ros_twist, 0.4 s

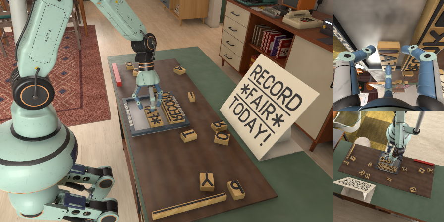R 361 13 845, -1 -34 -94, 86 -48 16, 65, tips 0 -41 146, 36 21 147, -33 19 146. Base. Camera 192 -799 1435, 23 77 -60, 96 -28 0

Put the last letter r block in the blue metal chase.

twist: {linear: {x: 0.002, y: -0.001, z: 0.035}, angular: {x: 0.00, y: 0.00, z: -0.01}}
gripper: {position: 0.066}
thumb: {thumb_x: 0.000, thumb_y: 0.000, thumb_z: 0.000}
index: {index_x: 0.000, index_y: 0.000, index_z: 0.000}
middle: {middle_x: 0.000, middle_y: 0.000, middle_z: 0.000}
cmd_vel: {linear: {x: 0.000, y: 0.000}, angular: {z: 0.000}}
